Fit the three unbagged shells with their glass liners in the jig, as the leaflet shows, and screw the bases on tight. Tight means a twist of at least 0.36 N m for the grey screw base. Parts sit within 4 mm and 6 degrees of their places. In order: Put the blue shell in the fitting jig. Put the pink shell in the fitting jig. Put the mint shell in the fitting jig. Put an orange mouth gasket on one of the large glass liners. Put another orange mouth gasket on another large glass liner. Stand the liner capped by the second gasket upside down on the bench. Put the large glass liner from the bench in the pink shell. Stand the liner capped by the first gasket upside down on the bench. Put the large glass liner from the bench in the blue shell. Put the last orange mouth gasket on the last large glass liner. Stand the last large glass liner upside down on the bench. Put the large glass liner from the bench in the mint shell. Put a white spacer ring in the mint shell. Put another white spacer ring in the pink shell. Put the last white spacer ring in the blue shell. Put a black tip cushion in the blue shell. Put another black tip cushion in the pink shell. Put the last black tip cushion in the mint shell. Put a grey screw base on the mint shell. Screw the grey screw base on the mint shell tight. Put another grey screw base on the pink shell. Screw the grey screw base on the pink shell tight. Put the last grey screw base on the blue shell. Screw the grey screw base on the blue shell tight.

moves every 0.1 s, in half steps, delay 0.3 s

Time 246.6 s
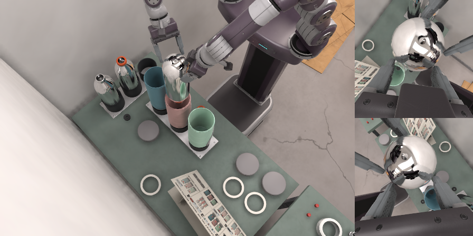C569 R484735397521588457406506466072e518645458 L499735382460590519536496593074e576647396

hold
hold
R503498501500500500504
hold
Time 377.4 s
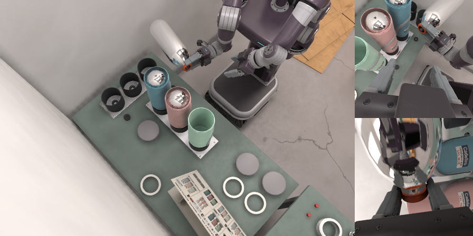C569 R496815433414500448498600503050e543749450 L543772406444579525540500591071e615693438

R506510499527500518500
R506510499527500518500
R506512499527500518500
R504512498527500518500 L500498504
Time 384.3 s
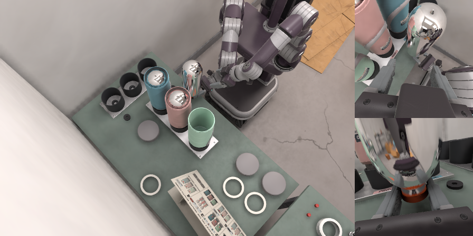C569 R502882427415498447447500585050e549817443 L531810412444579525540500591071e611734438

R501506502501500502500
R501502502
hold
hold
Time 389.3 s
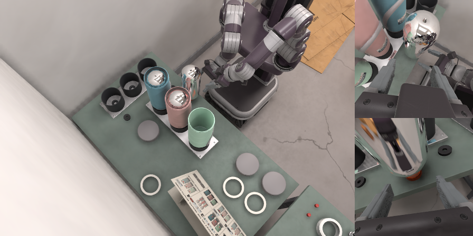C569 R515882440436555446442512581086e550787447 L527815415448581525544500590071e606736436

R489442517508476485500e443402603 L495506507
R488436520507472487500 L492506506497502499500e489498497
R488436524508468489500e475408632 L494506505
R485434519507468492500 L495504503499502498500e488496495
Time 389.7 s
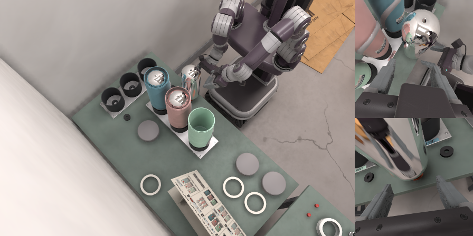C569 R514872442452566443435517574086e539770459 L525817415449582526546500589071e605737436

R488442520507468496500e514436616 L496508505499502498500
R488446515505472497500 L495504503e488494495
R488452515504472500500e528466578 L497508504499502498500
R486450507504472503500 L495504503e488494495
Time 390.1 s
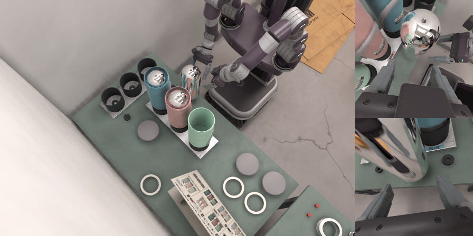C569 R512859446470572438422518559086e532751483 L524818416451583526547500588071e603738435

R484458508505472504500e525480550 L494508505499502498500
R481454503503472505500 L494502505e488494495
R482460505503472505500e516488532 L497506504499502498500
R483458502503470505500 L497504504e489496497
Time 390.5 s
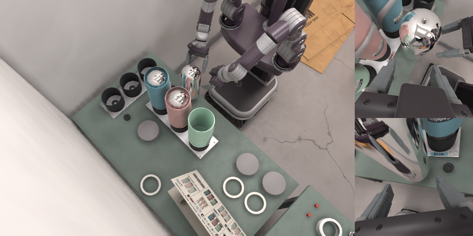C569 R509849448483574435411516542086e536742499 L522820417452584526548500588071e601739435

R485466501504470507500e506494517 L496508505499502498500
R484466499502470508500 L496504505
R484472499503472505500 L496508505499504498500
R486472498503472505500 L496504505
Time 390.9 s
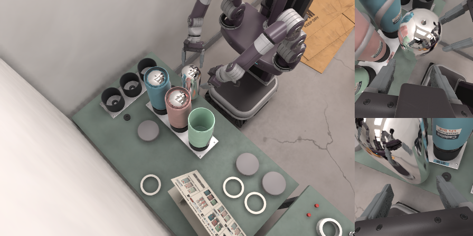C569 R505840449494575434403511522086e538738505 L521822417453584526549500587071e599739434

R485476497503472505497 L495506503
R482478496503472505507 L495506503499502498500
R479482495503472505500 L494506505
R478484493505470504500 L496508505499502498500
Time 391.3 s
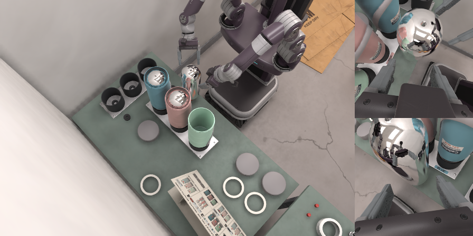C569 R501835448504576435400506501085e538737507 L519824418455585527551500586071e597740434

R478484491505470504495 L496508505
R478486491504472507500 L495506503500502500500
R482488491505474506500 L495504503500502500500
R487488491505474506500 L496506505499502498500
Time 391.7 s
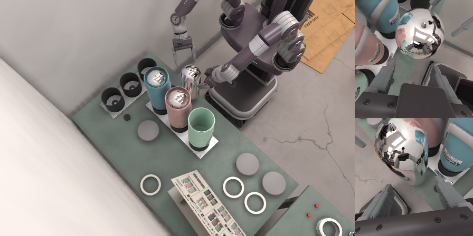C569 R496831447515579440402503479082e534739506 L518826419456586527552500585071e595741433

R492492488507474505495 L496506505497502499500
R503494483509476504500 L496504505497502499500
R511496478510478506500 L496504502499502498500
R513496482508484507500 L498504501
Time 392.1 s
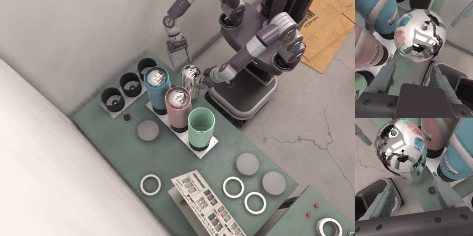C569 R492829445523582447408500460073e529741503 L516827420458586527554500584071e593742433

R512496487506490504500 L499502503
hold
R502498499500498500500
hold
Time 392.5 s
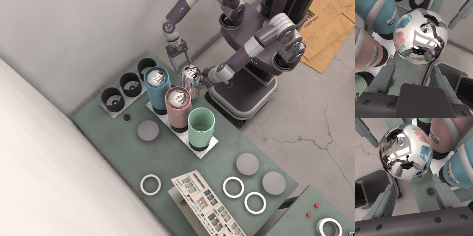C569 R494828441527586457415500447073e528742499 L515829420459587527555500584071e592743433

R503500501
hold
R503498501
L504498498
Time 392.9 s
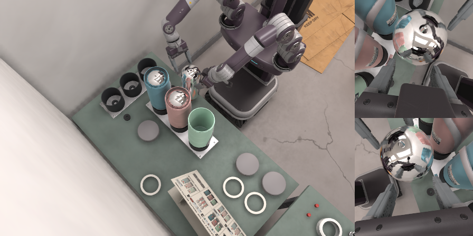C569 R494828441528586458416500446073e528743498 L515829420459587527555500584071e592743433

R504498498
hold
R503498501
hold
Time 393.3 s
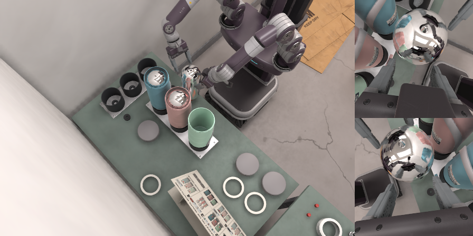C569 R494828441528586458416500446073e528743498 L515829420459587527555500584071e592743432

hold
R504498498 L499498503
R507498496 L498498505
R508498494 L496500506
R508498494 L496500506
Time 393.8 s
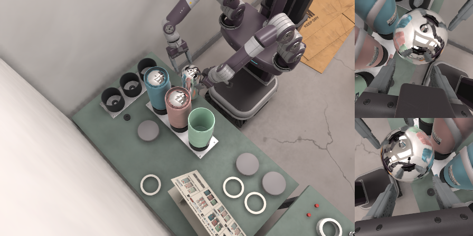C569 R495828441528586458416500446073e528743498 L515829420459587527555500584071e592743432

R506498495
L501498502
L501498502
hold
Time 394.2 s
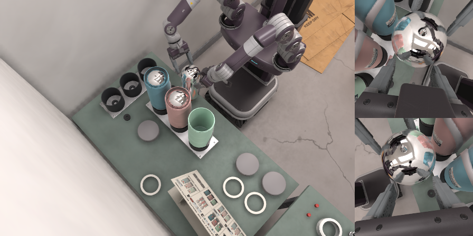C569 R496828439528586458416500446073e529743497 L514829421459587527555500584071e591743433

R502498499
hold
hold
hold
R504498500 L501498502
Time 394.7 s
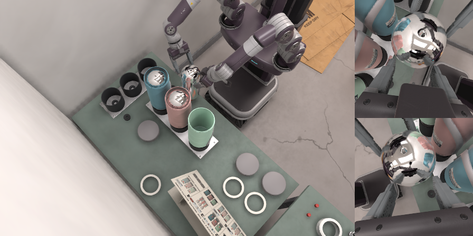C569 R496828439528586458416500446073e529743497 L514829421459587527555500584071e591743433

R509498495 L496498506
R512498492 L494498510
R512498492 L492498511
R512498489 L491498513
R512500492499500498497 L492498511
hold
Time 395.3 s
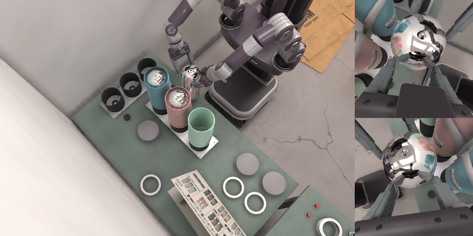C569 R497828438527587458416500446074e529742497 L513829422459587527554500584072e591743433

R512500492497498499500
hold
hold
R512500489496500497500 L493498513
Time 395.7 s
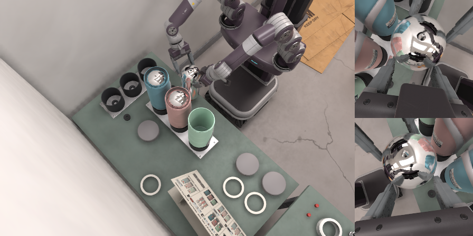C569 R497828438526587458415500447075e530742497 L513829422459588526554500584074e590743433

L493498513502500504500
hold
hold
R511500490
hold
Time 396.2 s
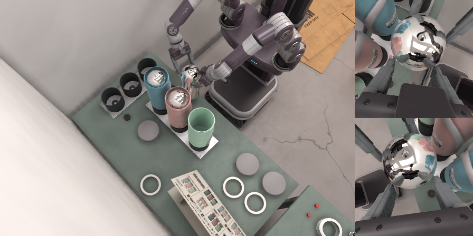C569 R497828438525587458415500447075e530742497 L513829422459588525553500585074e591743434

R512498492 L492496511
R512496492 L493494513
R511494490 L493492513
R513492491 L493490513
R513492491 L493490513
R512492492 L493490513
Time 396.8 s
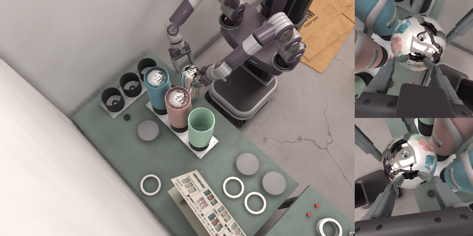C569 R497828438525587458415500448075e530742497 L513829422459588525553500585074e591743434

R511494490 L492492511
L492494511
hold
R513498491
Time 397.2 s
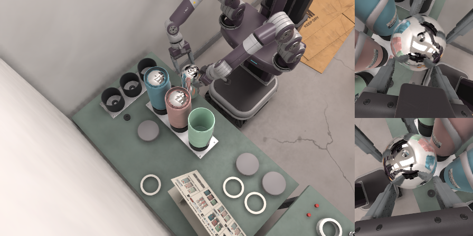C569 R497826438525587458415499448075e531741498 L513827422459588525553500585074e591743434

hold
hold
hold
hold
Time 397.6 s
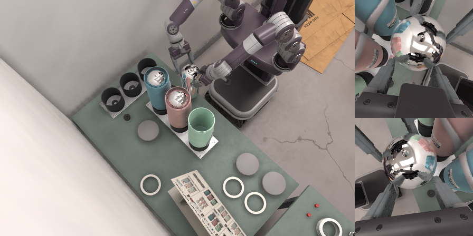C569 R497826438525587458415499448075e531741498 L513827422459588525553500585074e591743434

Re494496492 L493494513e492496497
R512492492 L493488513
R512486492e495488494 L493482513e493486499
R513480491e496482493 L493476513e493482499
R511472490e496474493 L492468511e493474499
R512464489e497468495 L493462513e495470498
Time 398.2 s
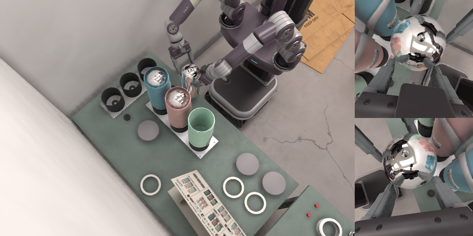C569 R497825438525587458415499448075e531740498 L513826422459588525553500585074e591742434

R513460491e497464495 L493458513e495464498
R513452491e498460496 L493450513e496460500
R512448492e498460496 L493444513e498460501
R511448490e500460496 L493444513e498460501
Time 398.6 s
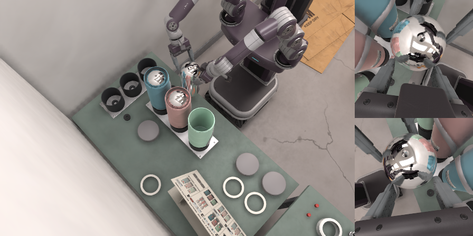C569 R497819438525587458415499448075e531734498 L513820422459588525553500585074e591736434

R513456491e497462495 L493452513e496462500
R512456489e497462495 L493454513e495462498
R512460489e497462495 L493458513e493462499
R513460491e496462493 L493456513e493462499
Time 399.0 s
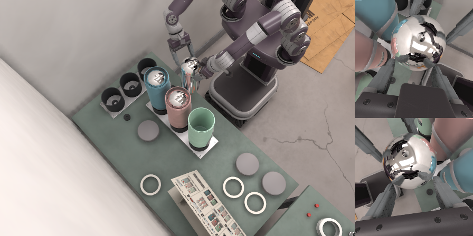C569 R497809438525587458415500448075e531725498 L513810422459588525553500585074e592727434

R513458491e497462495 L493456513e495462498
R513456491e497462495 L493452513e495462498
R513458491e497462495 L493456513e495462498
R512456492e497462495 L493454513e495462498
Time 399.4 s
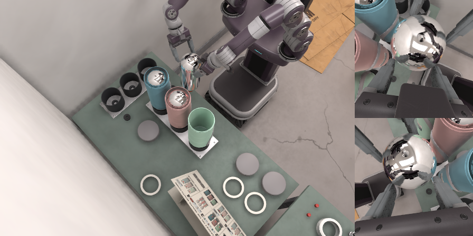C569 R497799438525587458415499448075e531716498 L513800422459588525553500585074e592718434

R511458490e497462495 L493456513e495462498
R513460491e496462493 L493456513e493462499
R513456491e497460495 L493454513e495462498
R513456491e497462495 L493454513e495462498
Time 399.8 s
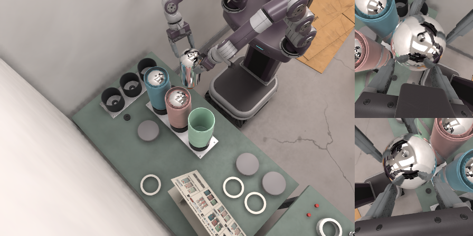C569 R497790438525587458415499448075e531707498 L513791422459588525553500585074e592709434

R513458491e497462495 L495456512e495462498
R513460491e496462493 L493456513e495462498
R512458489e496462493 L493456513e493462499
R513456491e497462495 L493452513e496460500
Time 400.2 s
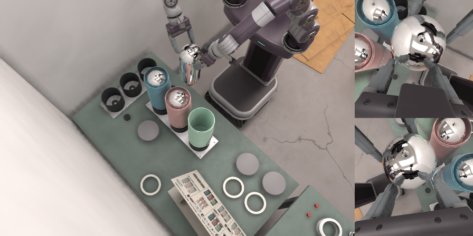C569 R497781438525587458415499448075e531698498 L513782422459588525553500585074e592700434

R513456491e497462495 L493454513e495462498
R513458491e497462495 L493456513e495462498
R513460491e495462494 L493458513e495464498
R513456491e496462493 L493454513e495462498
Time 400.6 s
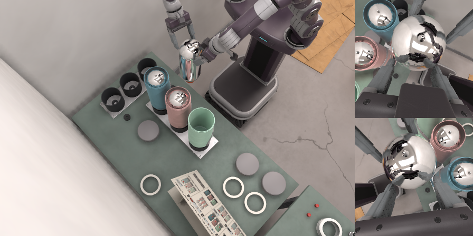C569 R497774438525587458415500448075e531689498 L513774422459588525553500585074e592691434

R513458491e496462493 L495454512e495462498
R513458491e496462493 L495454512e495460498
R513458491e496462493 L493452513e495460498
R512458492e497462495 L493454513e495462498
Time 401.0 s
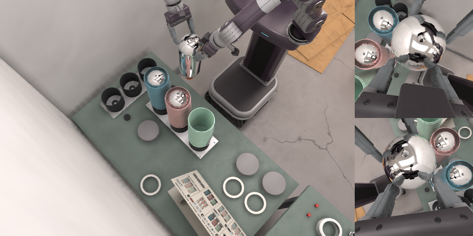C569 R497763438525587458415499448075e531680498 L513764422459588525553500585074e591682434

R512458492e497462495 L493454513e495462498
R513458491e497462495 L493456513e495462498
R513456491e497462495 L495454512e495462498
R513456491e497462495 L495454512e495462498
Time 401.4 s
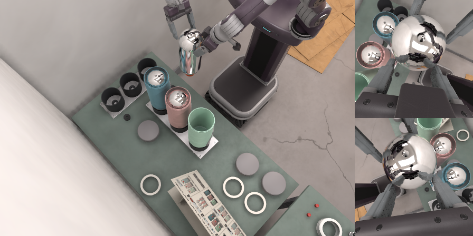C569 R497755438525587458415500448075e531671498 L513755422459588525553500585074e592673434

R513458491e496462493 L495456512e495464498
R513458491e496462493 L493456513e493462499
R513458491e495462494 L493454513e495462498
R512458492e495462494 L493454513e495462498
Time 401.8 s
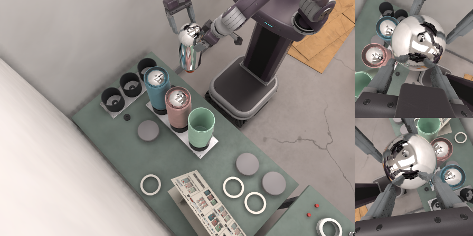C569 R497746438525587458415499448075e531662498 L513747422459588525553500585074e592664434

R513462491e495462494 L493456513e493462499
R513468491e494464492 L495464512e492464497
R513472491e494470492 L495470512e492470497
R513480491 L495476512
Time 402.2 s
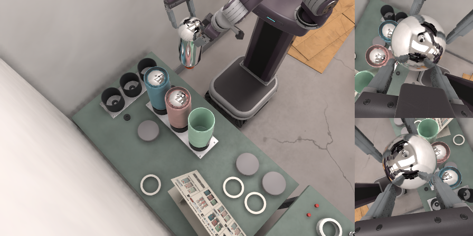C569 R497737438525587458415500448075e531653498 L513738422459588525553500585074e591655434

R513488491e497492495 L495484512e495492498
hold
L493492513
hold
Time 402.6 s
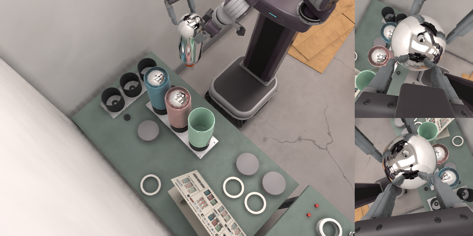C569 R497732438525587458415500448075e531647498 L513733422459588525553500585074e591648434

hold
hold
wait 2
B501502500
B502503500
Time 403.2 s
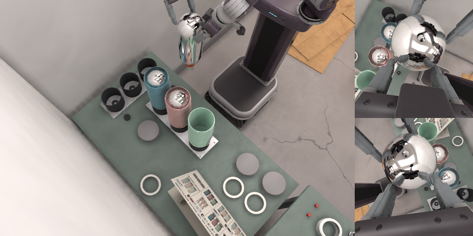C569 R497732438525587458415500448075e531646498 L513733422459588525553501585074e591648434

B503503500
B503504500
B503505500
B504505500
R514496493 B504505500
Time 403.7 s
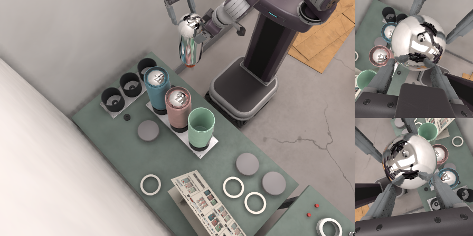C569 R497732437525587458414500448075e531646496 L513733421459588525553501585074e591648433

B505506500
B505508500
L495496512 B506508500
B506509500
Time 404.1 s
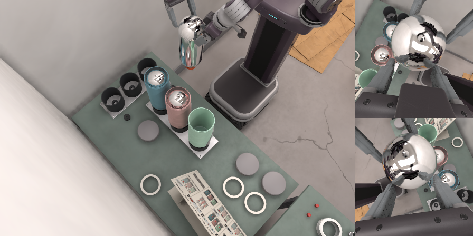C569 R497732434525587458414500448075e531646494 L513733418459588525553501585074e591648430

B507509500
B507510500
B508510500
R513498491 B508510500
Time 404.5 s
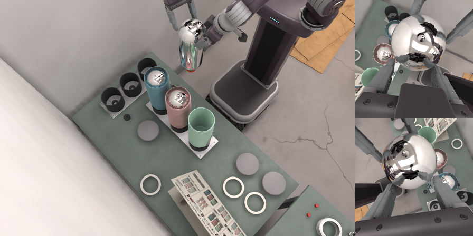C569 R498732431525587458415500448075e532646490 L514733415459588525553501585074e592648426

B508511500
B509512500
B509512500
B509513500
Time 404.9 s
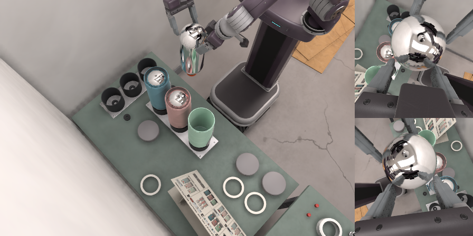C569 R499732425525587458415500448075e532646484 L514733409459588525553501585074e593648421

B509513500
B510513500
B510513500
B510513500
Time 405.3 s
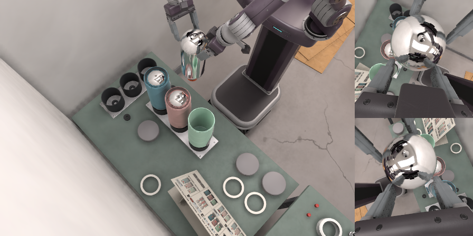C569 R499732418525587458415500448075e533646478 L515733402459588525553500585074e594648414

B510514500
B510514500
B510514500
B511514500
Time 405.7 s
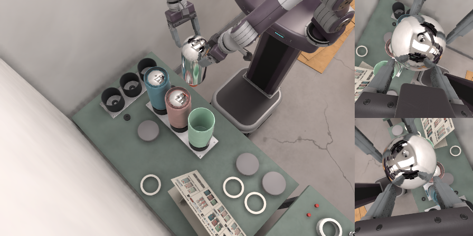C569 R500732411525587458415500448075e534646471 L516733395459588525553500585074e595648407

B511514499
B511514499
B510514500
B510514500
